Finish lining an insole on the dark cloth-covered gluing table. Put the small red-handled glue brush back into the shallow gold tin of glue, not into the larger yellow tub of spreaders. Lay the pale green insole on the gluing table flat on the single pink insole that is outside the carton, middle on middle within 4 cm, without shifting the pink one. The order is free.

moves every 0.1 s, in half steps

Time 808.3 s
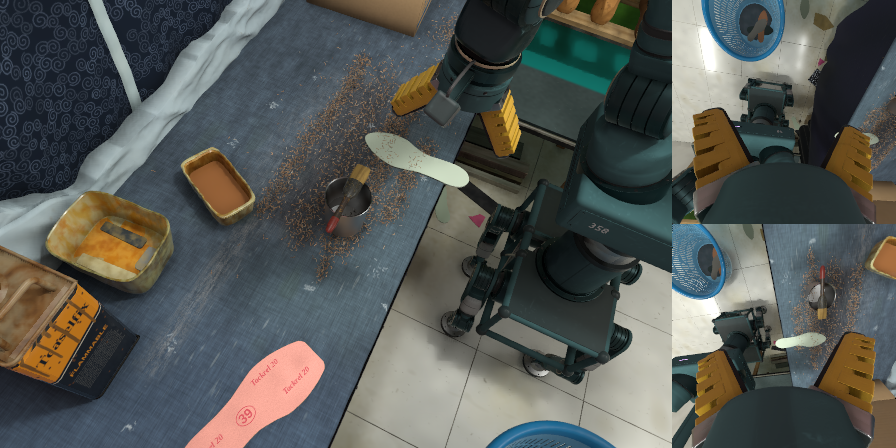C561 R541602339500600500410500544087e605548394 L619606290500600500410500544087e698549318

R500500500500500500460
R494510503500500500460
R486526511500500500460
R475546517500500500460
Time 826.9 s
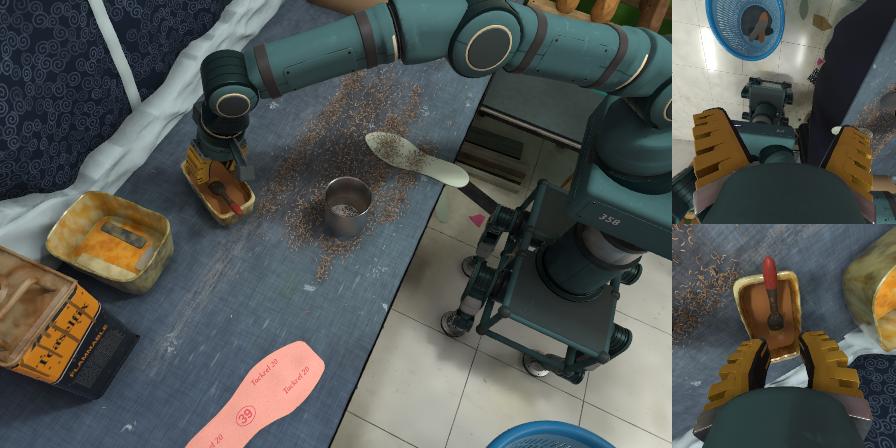C561 R460660365475597500424481437034e554598381 L619594290500600500410500544087e698539318

R500460498e500460500 L500460500e500458500
R500460500e500458500 L500460500e500458500
R500456500e500456500 L500456500e500456500
R500456500e500456500 L500456500e500456500
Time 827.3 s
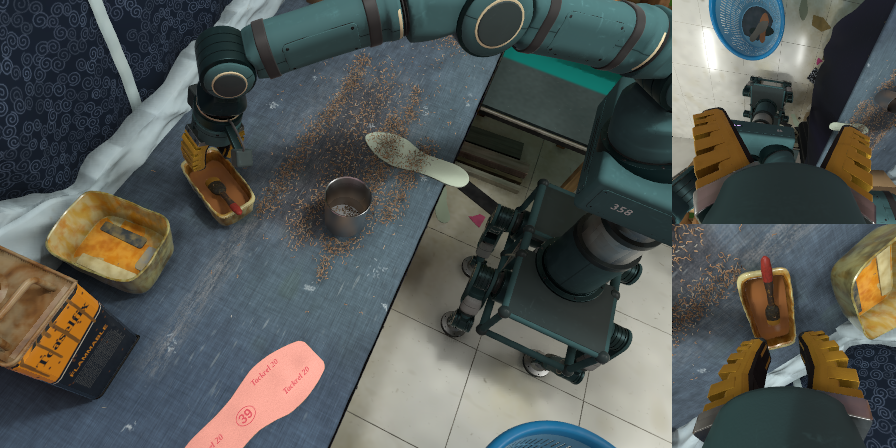C561 R460651364475597500424481437034e554589381 L619585290500600500410500544087e698530318

R500464500e500460500 L500464500e500458500
R500476500e498466500 L500476500e500462500
R500492500e500484500 L500492500
Re500498500
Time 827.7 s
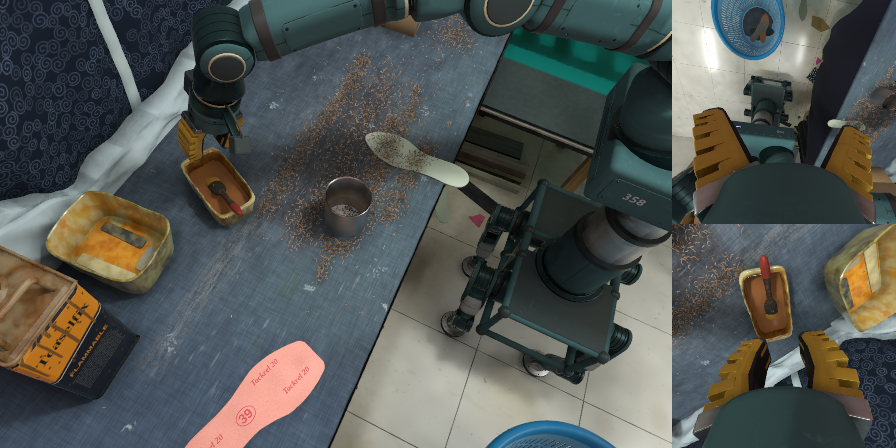C561 R460645364475597500424481437034e554583381 L619579290500600500410500544087e698523318

hold
hold
hold
hold
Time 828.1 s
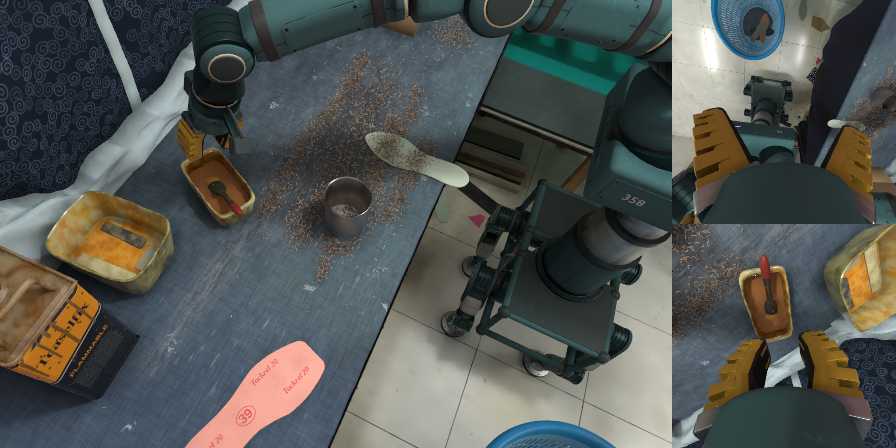C561 R460645364475597500424481437034e554583381 L619579290500600500410500544087e698523318

hold
hold
hold
hold
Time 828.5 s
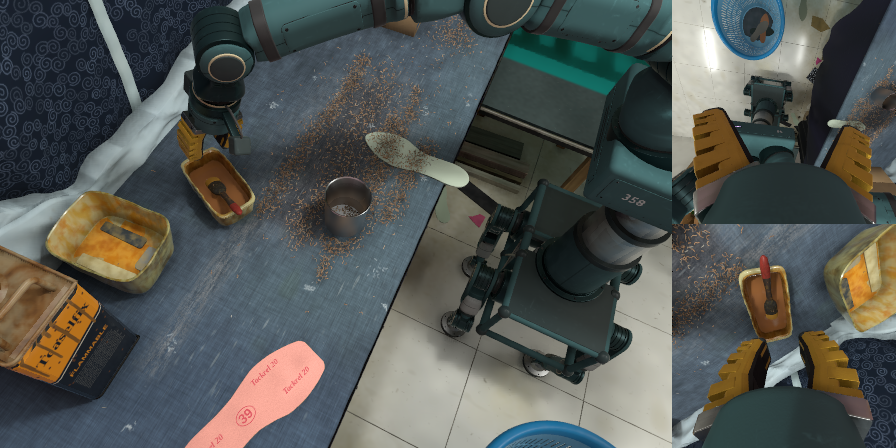C561 R460645364475597500424481437034e554583381 L619579290500600500410500544087e698523318

hold
hold
hold
hold
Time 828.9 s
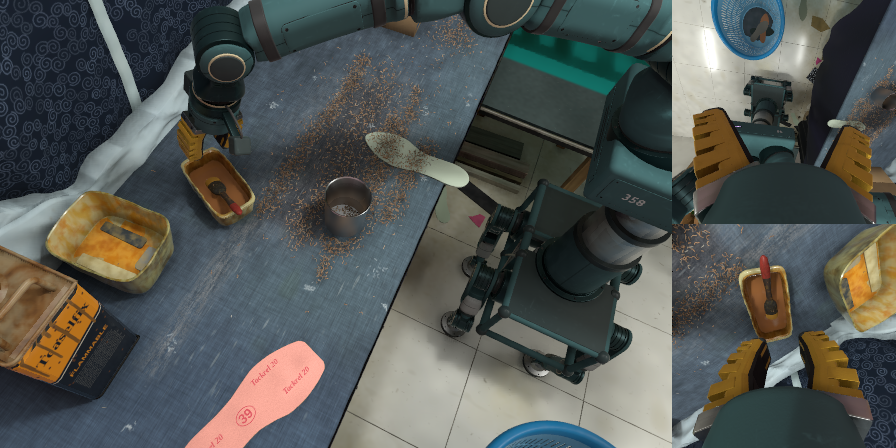C561 R460645364475597500424481437034e554583381 L619579290500600500410500544087e698523318

hold
hold
hold
hold
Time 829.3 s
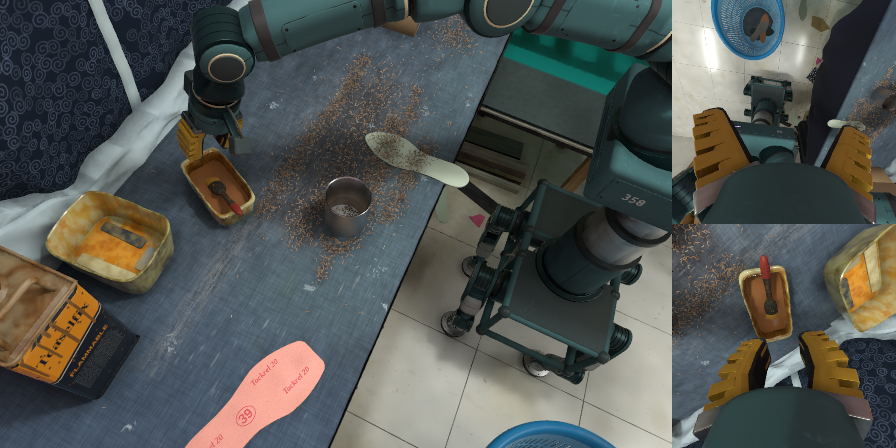C561 R460645364475597500424481437034e554583381 L619579290500600500410500544087e698523318

hold
hold
hold
R515500505
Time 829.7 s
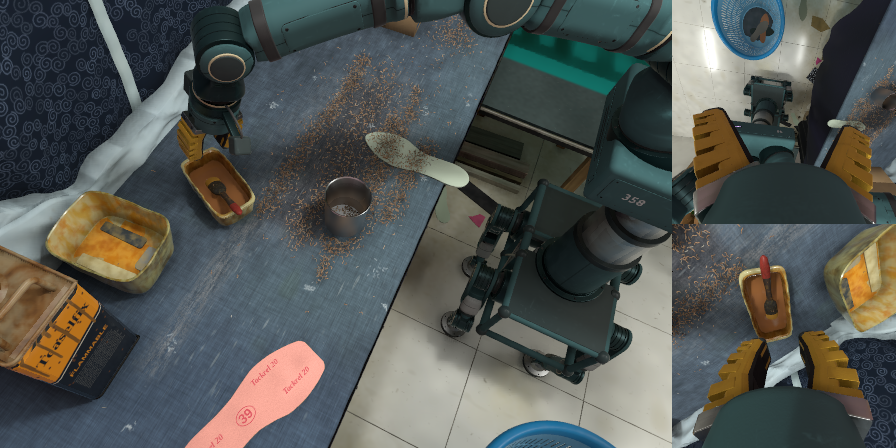C561 R460645364475597500424481437034e554583381 L619579290500600500410500544087e698523318

R534502508
R551500513498508500500
R558502513498518498500
R558502513499528496500
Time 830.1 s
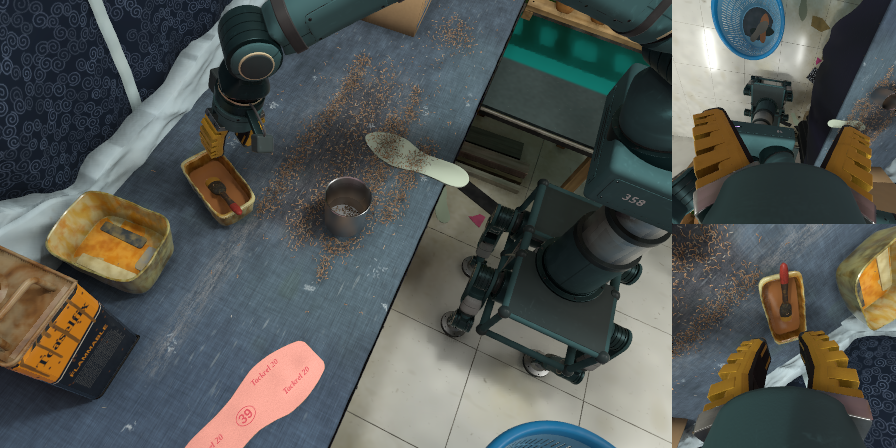C561 R470646367475597501421480443034e558568384 L619579290500600500410500544087e698523318

R555502510499534494536
R555502512499538494500
R558500513499538496500
R558500513499538496500
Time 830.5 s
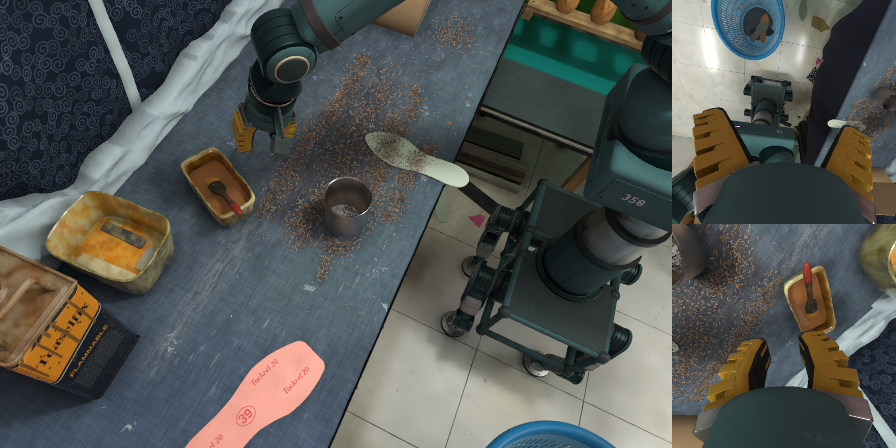C561 R482646369479598506408482466034e564558383 L619579290500600500410500544087e698523318

R558502513497540494500
R555504512497538494500
R555504512497538496500
R557502511497538496500
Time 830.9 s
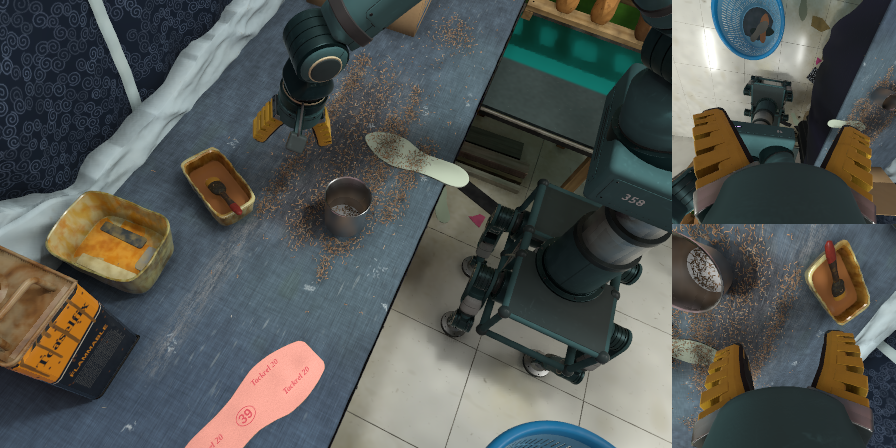C561 R494647372484598509401484494071e569550383 L619579290500600500410500544087e698523318

R558502515497538496500
R556502516497538496500
R555504512495538497500
R555504512495538497500
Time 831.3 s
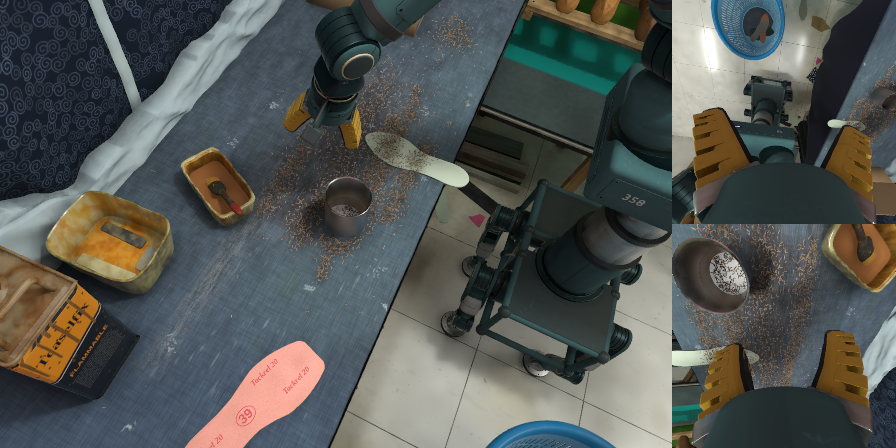C561 R506647375489599510404487523071e574544383 L619579290500600500410500544087e698523318

R557502511497538496500
R555500512498538498500
R556502514496538499500
R556502514496538499500
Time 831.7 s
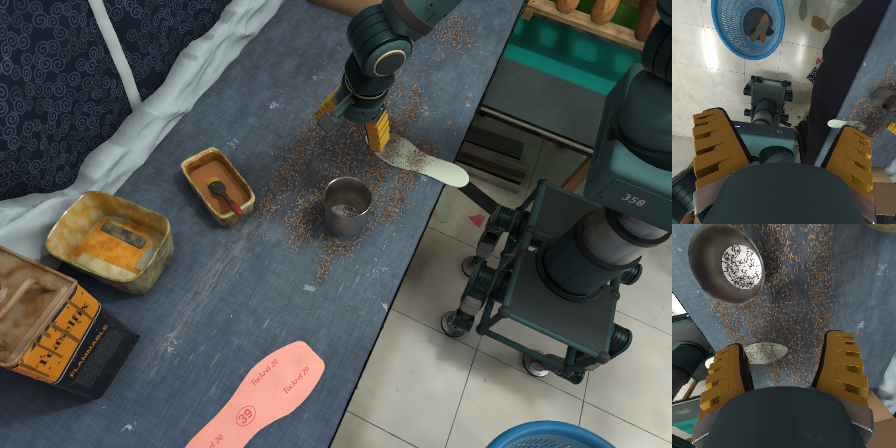C561 R518648378493599510414488550071e580539384 L619579290500600500410500544087e698523318

R556502514496538499500
R555502512496538499500
R558502513496538499500
R558504513496538499500
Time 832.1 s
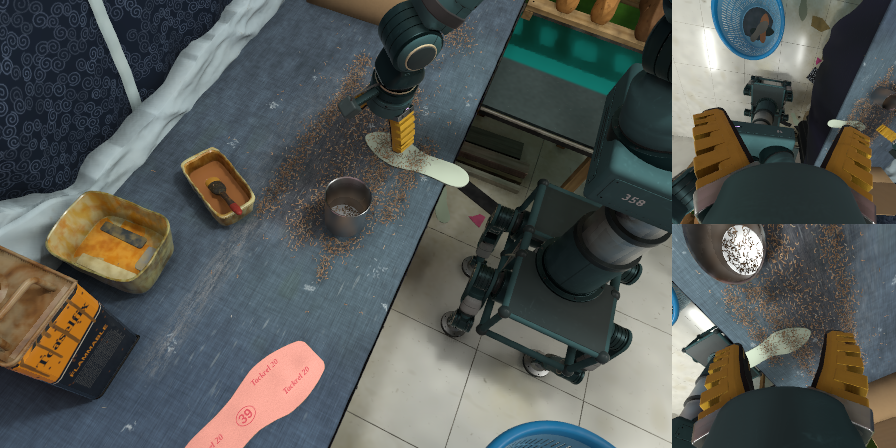C561 R531648381496600509432491573071e585534386 L619579290500600500410500544087e698523318

R555502512496538501500
R556502514496540501500
R556504514496538501500
R555506512496538501500
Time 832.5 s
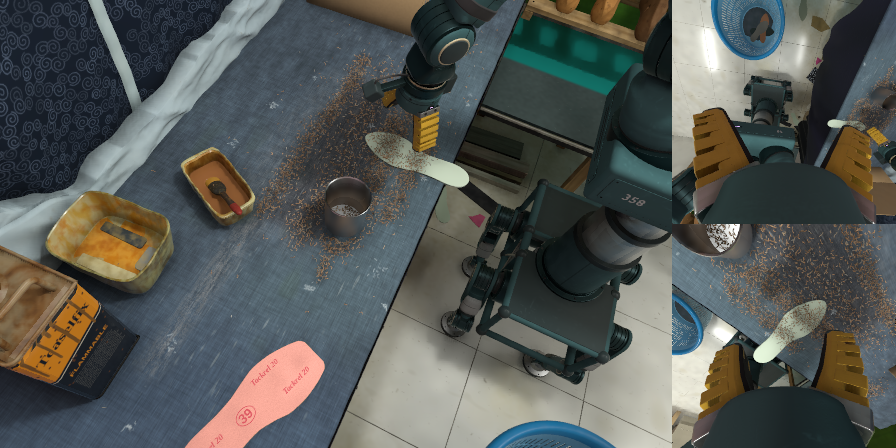C561 R543649383497600506456493589071e590530388 L619579290500600500410500544087e698523318

R555510510496536501500
R555514510496536503500
R555520510496538503500
R550526507496540503500
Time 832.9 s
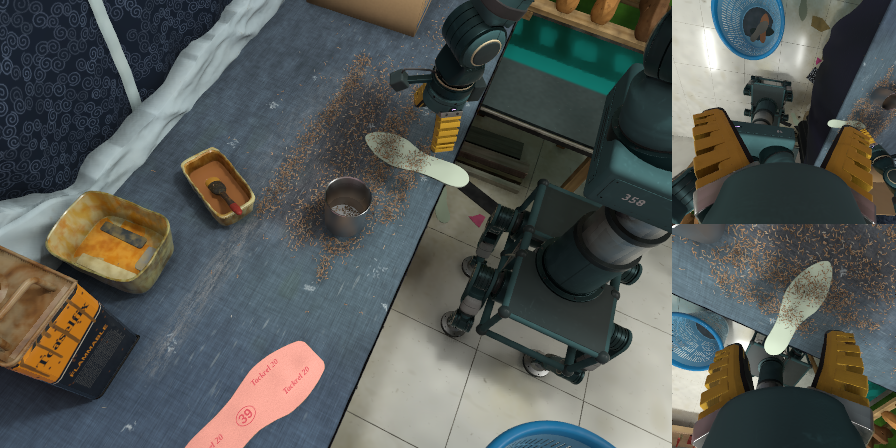C561 R555652386497600504483495598071e594528390 L619579290500600500410500544087e698523318

R546532505496538503500
R543538502498538502500
R539542501498538502500
R533546500496538503500
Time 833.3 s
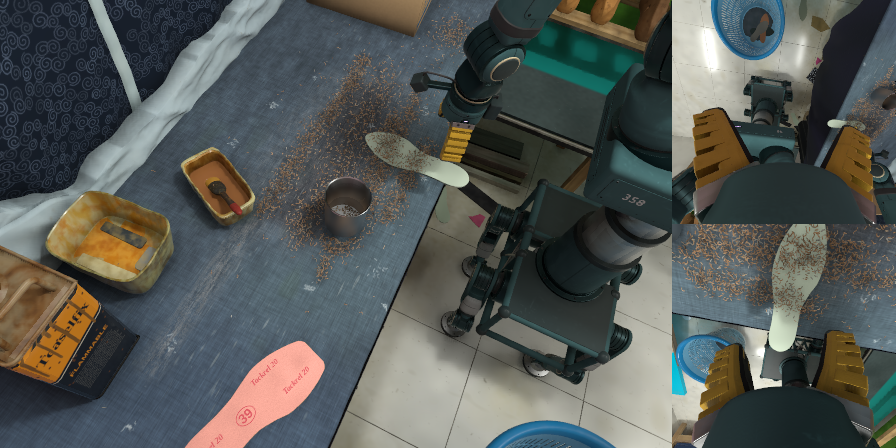C561 R564660386496600504512497599071e590530385 L619579290500600500410500544087e698523318

R528550499496538503500
R522550496498536502500
R517546495499532504500
R513542493499522504500
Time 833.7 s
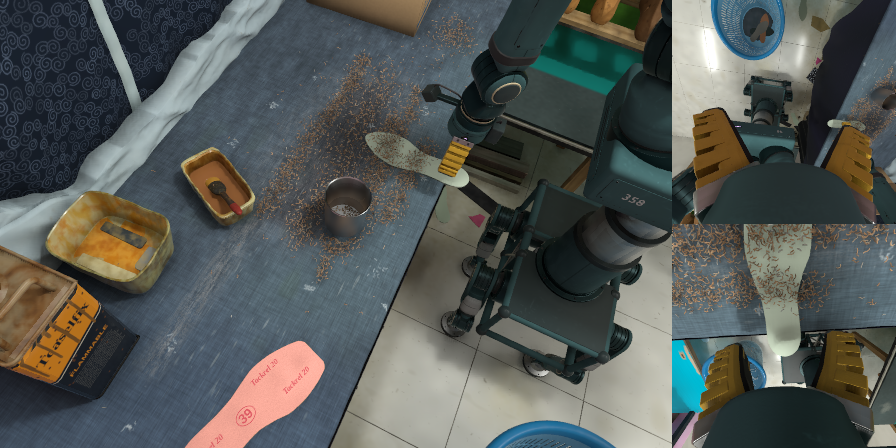C561 R569671385494600504538499593071e581538381 L619579290500600500410500544087e698523318

R509534496500512502500
R506520497500506500500
hold
hold
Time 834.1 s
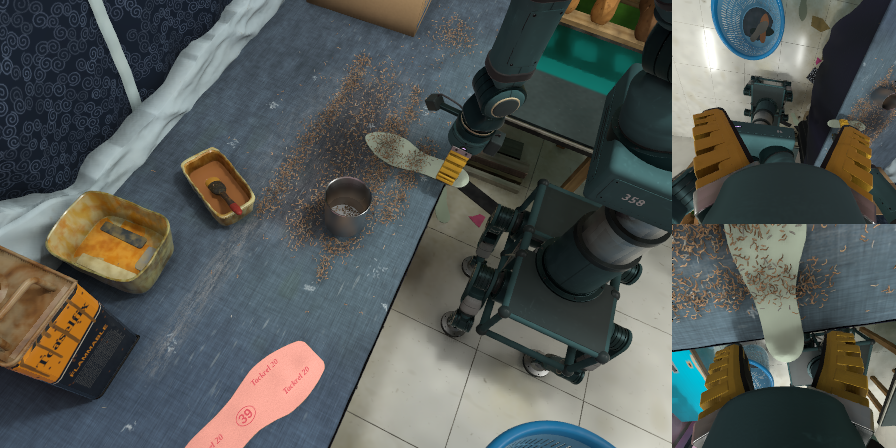C561 R570676385493600504543499590071e576542379 L619579290500600500410500544087e698523318

hold
hold
hold
hold
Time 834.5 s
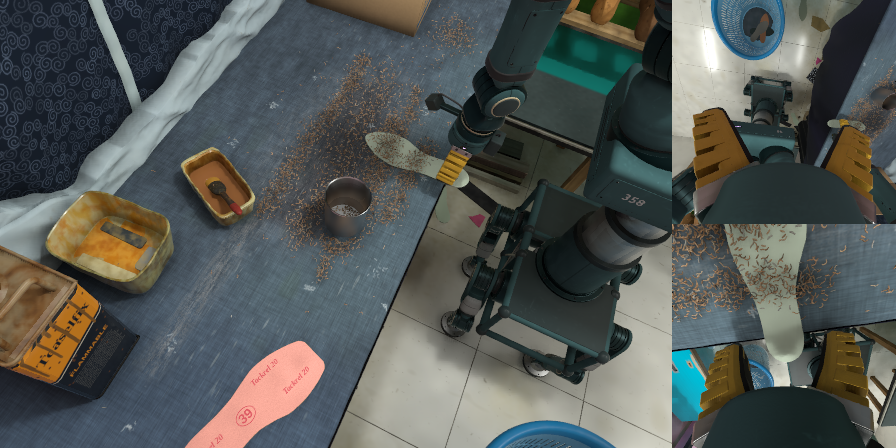C561 R570675385493600504543499590071e576542379 L619579290500600500410500544087e698523318

hold
hold
hold
hold
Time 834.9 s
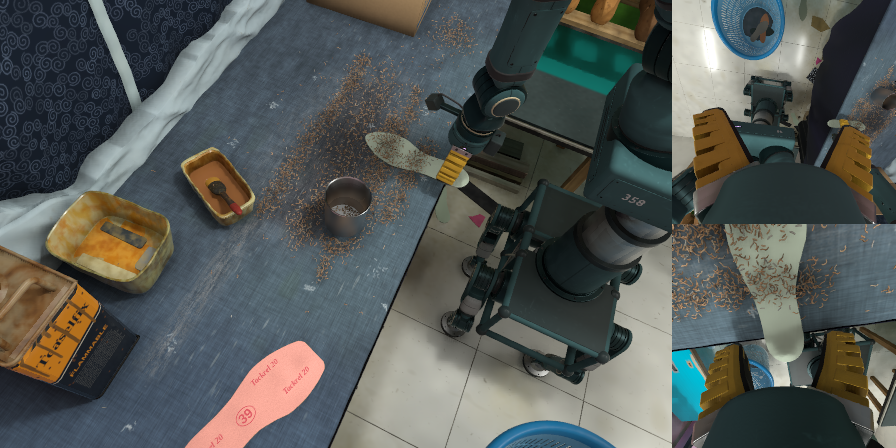C561 R570675385493600504543499590071e576542379 L619579290500600500410500544087e698523318

hold
hold
hold
hold
